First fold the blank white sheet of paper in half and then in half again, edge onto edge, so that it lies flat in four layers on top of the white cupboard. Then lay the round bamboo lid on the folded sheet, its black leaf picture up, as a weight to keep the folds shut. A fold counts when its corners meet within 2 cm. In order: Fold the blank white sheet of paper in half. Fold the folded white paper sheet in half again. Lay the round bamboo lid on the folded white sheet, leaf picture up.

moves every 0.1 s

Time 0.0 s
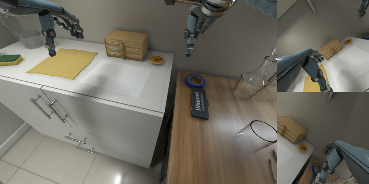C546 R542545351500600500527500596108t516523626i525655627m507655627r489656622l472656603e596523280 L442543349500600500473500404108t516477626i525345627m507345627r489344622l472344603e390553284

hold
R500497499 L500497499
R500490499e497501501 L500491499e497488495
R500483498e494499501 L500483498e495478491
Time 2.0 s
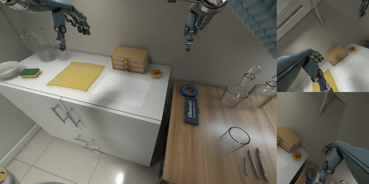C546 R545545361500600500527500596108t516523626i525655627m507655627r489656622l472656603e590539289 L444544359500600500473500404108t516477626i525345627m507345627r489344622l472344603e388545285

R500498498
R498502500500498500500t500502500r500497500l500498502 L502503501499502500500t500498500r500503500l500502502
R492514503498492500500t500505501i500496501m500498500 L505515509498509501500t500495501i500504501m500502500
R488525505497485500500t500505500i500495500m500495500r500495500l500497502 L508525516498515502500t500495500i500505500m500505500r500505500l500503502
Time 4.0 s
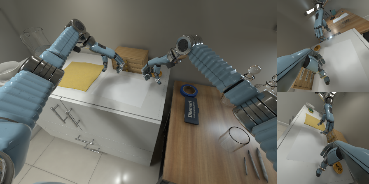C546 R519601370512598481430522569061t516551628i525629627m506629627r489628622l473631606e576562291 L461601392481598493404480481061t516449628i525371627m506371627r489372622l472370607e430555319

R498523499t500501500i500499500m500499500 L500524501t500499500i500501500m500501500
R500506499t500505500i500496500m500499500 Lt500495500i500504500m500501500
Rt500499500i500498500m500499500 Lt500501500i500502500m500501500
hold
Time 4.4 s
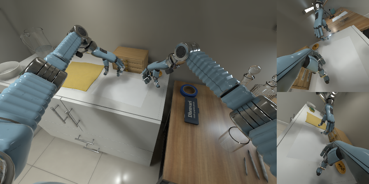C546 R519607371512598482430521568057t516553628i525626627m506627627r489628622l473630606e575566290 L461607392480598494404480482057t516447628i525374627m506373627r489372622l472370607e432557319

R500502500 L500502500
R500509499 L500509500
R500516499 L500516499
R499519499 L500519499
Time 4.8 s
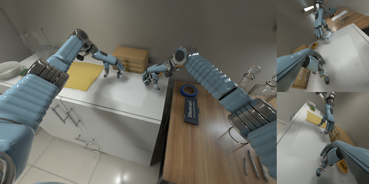C546 R519612370512598482430521568058t516552628i525626627m506627627r489628622l473630606e575567289 L461612392480598494404479482058t516448628i525374627m506373627r489372622l472370607e432559319

R499516499 L500516499
L500508499
R501502499 L500502500
hold
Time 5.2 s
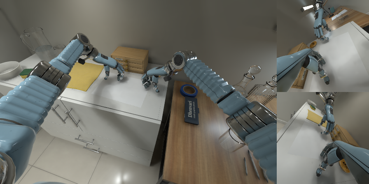C546 R519616370512598482430521568058t516552628i525626627m506627627r489628622l473630606e574570289 L461616392480598494404480482058t516448628i525374627m506373627r489372622l472370607e433560319

hold
hold
R500502500 L500502499
R500504500 L500504499
R500506499 L500506500
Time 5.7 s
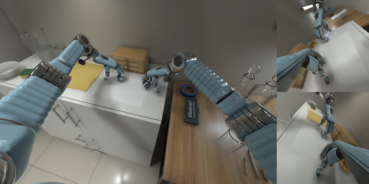C546 R519617370512598482430521568058t516552628i525626627m506627627r489628622l473630606e574570288 L461617392480598494404480482058t516448628i525374627m506373627r489372622l472370607e434560319

R500505499 L500506500
R500505500 L501505499
R500506500 L500505499
R500506499 L499505500
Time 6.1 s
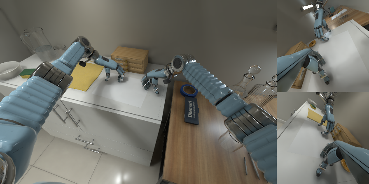C546 R519619371512598482430521568058t516552628i525626627m506626627r489628622l473630606e574571288 L461619392481598495404480482058t516448628i525374627m506374627r489372622l472370607e435561319

R500499500 L500500500
R500499500
Li500499501
L499500499
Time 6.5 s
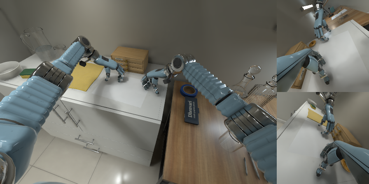C546 R519619370512598482430521568058t516552628i525626627m506626627r489628622l473630606e574571288 L461618392481598494404480482058t516448628i525374627m506374627r489372622l472370607e435561319

hold
Li501499500
R500500499
R500501499
R501502499
R501503499 L499501499
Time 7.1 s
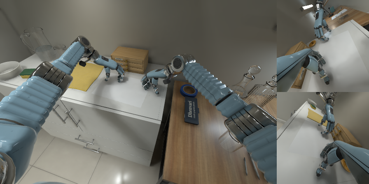C546 R519619370511598482430521568058t516552628i525626627m506626627r489628622l473630606e574571288 L461618392480598494404480481058t516448628i525374627m506374627r489372622l472370607e435561319

R501504498
R502505497499498500500m500500501 L499501494500498501500
R503504496499496500500 L498501488500496501500i500500501
R504504495499494499500 L498501484500494500500
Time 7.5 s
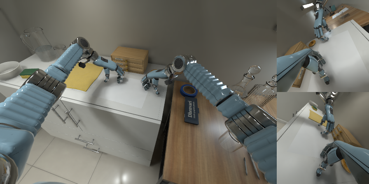C546 R519619370511598483427520565058t516552628i525626627m506626627r489628622l473630606e574572288 L461618389480598494405479477059t516448628i525373627m506374627r489372622l472370607e429565316

R504503494499494499500i500501501 L499501483500494500500
R505503494499494499500 L499501482500494500500i499500500
R504503494499494500500m501500501 L499501482500494500500
R504503495499494500500 L499501482499494500500
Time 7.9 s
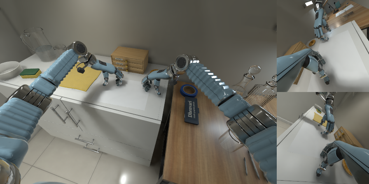C546 R520619368513598485421519558058t516552628i525626627m507627627r489628622l473630606e575571288 L460618381480598492407479468058t516448628i524373627m506374627r489372622l472370607e418572306

R504503494499493499500i501500500 L500501482499494499500i500501500
R504503494499493499500m500500501 L500500482499494499500
R504502494499494499500 L500500481500494500500
R504502494499494499500 L501500481500494500500
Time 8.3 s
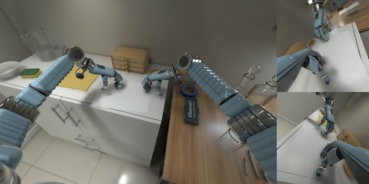C546 R521619366514598486416519551058t516552628i525626627m507627627r489628622l473630606e576571287 L461618375482598491410479461058t516448628i524374627m506374627r489372622l472370607e411576298

R504502493499494499500 L501500481499494500500
R503502494499494499500i499500500 L501500482499494500500
R503502494499494499500 L502500482500494500500
R503502493499493500500 L502500481500494500500i501500500
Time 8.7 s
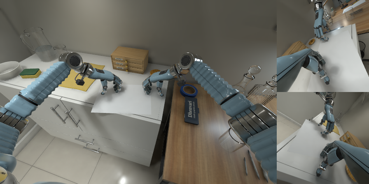C546 R523619363516598487412520542058t516552628i525627627m507626627r489628622l473630606e576571288 L461618365482598489415479451058t516448628i524374627m506374627r489372622l472370607e405578291

R503502493499494500500 L502500481500494500500
R502502495499496499500 L501500488
L500500496499499499500
L500500500
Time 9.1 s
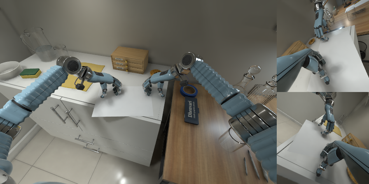C546 R523619362517598488410520538058t516552628i525627627m507626627r489628622l473630606e576570288 L462619361484598488417480448058t516448628i525374627m506374627r489372622l472370607e401579286

hold
R501503499m499500501 Li499500500
R501504499 L500501500
R501505499
R502506499m500501501 L500502500
R502507499i501500500
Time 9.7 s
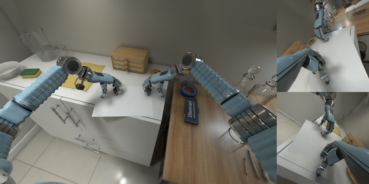C546 R523619362516598488410520538058t516552628i524626627m506626627r489628622l473630606e576571288 L462619361484598488417480448058t516448628i525374627m506374627r489372622l472370607e402579286

L500502500
L500503500500500501500
Rm500502501 Li501500500
hold
L499501499t500499500r500501500l500501500
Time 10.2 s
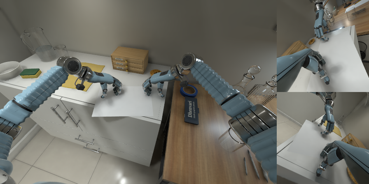C546 R523619362516598489410519538058t516552628i525626627m507625627r489628622l473630606e576571288 L462619362484598488417480448058t516448628i525374627m506374627r489372622l472370607e402579286

R502507498 L498487496502500498500i500499501
Rm500503501 L496472493505501495500t499500500i500501501r500503500l500503500
Ri500501501 L493476487511501489500t500498500i499503500m500501500r500507500l500506500
R502507499m500503502 L490490480515502484500i500503500m500503500r500502500l500502500
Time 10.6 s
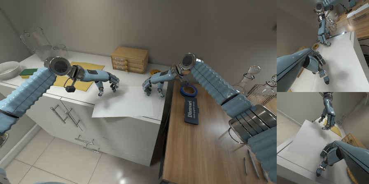C546 R523619362516598489409519538058t516552628i525626627m507626627r489628622l473630606e576571287 L460611359492600497415492447057t516448628i525375628m506374627r489376622l472373606e397579279

L487498477518502481500t500497500m500502500r500503500l500503500
R502508499 L487500477519502481500t500497500i500502500m500503500r500499500l500499500
L487501478518502481500t500497500i500502500m500501500
R502508498 L486502478518502481500i500502500m500503500r500501500l500501500
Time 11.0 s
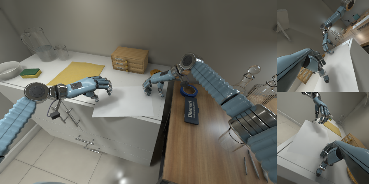C546 R523619362516598489409519538058t516552628i525626627m507626627r489628622l473630606e576571288 L456609349524593528418535455050t516444628i525378627m506377627r489377622l472374607e397592254

L486503478518502481500t500498500i500502500m500501500r500501500l500501500
Rm499504502 L487504478518502481500t500498500i500502500m500503500r500502500l500502500
L488504479518502481500t500497500i500502500m500501500
L489504479518502481500i500502500m500503500r500502500l500502500
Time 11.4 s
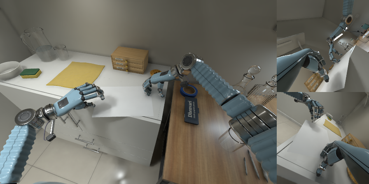C546 R523619362516598489409519538058t516552628i525626627m506626627r489628622l473630606e576571287 L452609341546574548430564469046t516442628i525380627m506379627r489379622l472376606e412605239

R502508499i501501501m500504502 L489504480518502481500t500498500i500502500m500501500l500502500
L490505480518502481500t500498499i500502500m500503500r500502500l500502500
L491511481517502483500t500498500i500502500m500501500
L492519482515502485500t500499500i500501500m500502500
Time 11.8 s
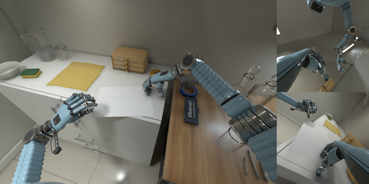C546 R523619362516598489409519538058t516552628i525626627m506626627r489628622l473630606e576571288 L447611331565540564452588494040t516439627i525383627m506382627r489381622l472378606e425612238

L495532487509501491500
L498543491502501497500
L500532495
hold
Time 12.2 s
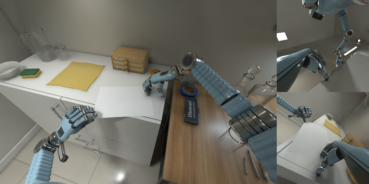C546 R523619362516598489409519538058t516552628i525626628m506626627r489628622l473630606e576571287 L446624328568532566458591500040t516439628i525383627m506383627r489381622l472378606e428614243

hold
Rm500505502
Rm500505501 L500501500500500500500
hold
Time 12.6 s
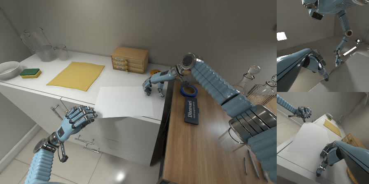C546 R523619362516598489409519538058t516552628i525626628m507626627r489628622l473630606e576571287 L446624328568532566457590500040t516439628i525383627m506383627r489381622l472378606e428614243

L498501497
L492501488
L490500485
L495500492
